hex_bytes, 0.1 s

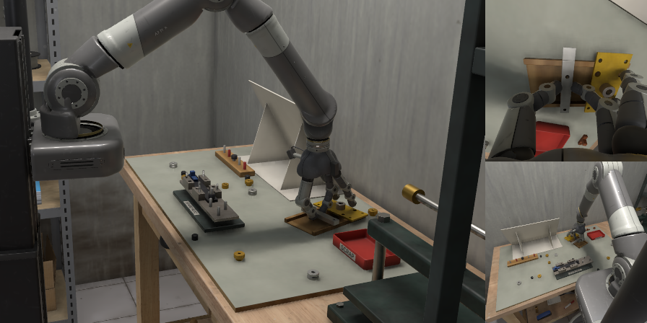R 215 663 1586, 6 100 6, 76 -9 65, 14, tips 0 -19 175, 30 104 172, 0 18 177, -30 104 172. Base. Camera 707, 1 32 95, 100 -3 0

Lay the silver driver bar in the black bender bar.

801805793800800800FFB8008008008007D8813800800800800800800800800800
